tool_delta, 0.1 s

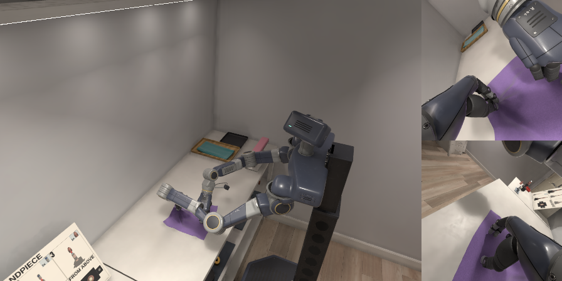R 1 1155 1127, 0 100 0, -31 0 -95, 54, tips 15 12 124, 24 81 126, 6 81 125, -10 41 66, -21 39 60. L -152 1134 1175, -1 100 0, -31 0 -95, 0, tips 15 -40 126, 24 -52 126, 7 -52 126, -10 -43 56, -22 -42 51. Base. Camera 1179, 1 51 86, 100 -2 0

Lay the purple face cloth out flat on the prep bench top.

R511501499500500500508t500496500i500504500m500504500r500500500l500500499 L500500500t500484494i499507497m499508496r500500500l500500500 B500500500
